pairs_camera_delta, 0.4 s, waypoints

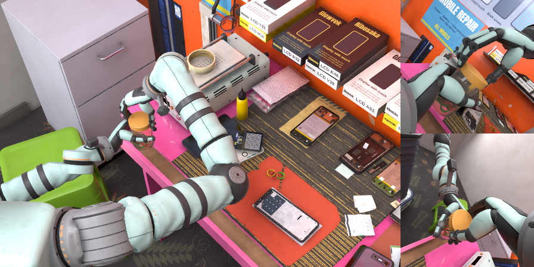R -153 -36 1444, 6 63 77, -96 -17 21, 49, tips 20 7 105, 15 69 105, 3 67 105. L -124 -10 1468, 100 0 -10, -6 75 -65, 30, tips 13 -10 106, 17 -56 103, 2 -50 104. Camera 1262, -6 -63 -77

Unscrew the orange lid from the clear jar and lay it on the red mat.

R: position x=+0 y=-1 z=-1 rotation rx=-2.3 ry=-25.9 rz=-31.0 grip=-14 thumb thumb_x=-11 thumb_y=+42 thumb_z=-13 index index_x=+2 index_y=-28 index_z=-7 middle middle_x=+2 middle_y=-15 middle_z=-4 | L: position x=+1 y=+0 z=+0 rotation rx=+0.1 ry=+0.1 rz=+0.3 grip=-15 thumb thumb_x=+0 thumb_y=-27 thumb_z=-3 index index_x=+0 index_y=+19 index_z=-6 middle middle_x=+2 middle_y=+13 middle_z=-7
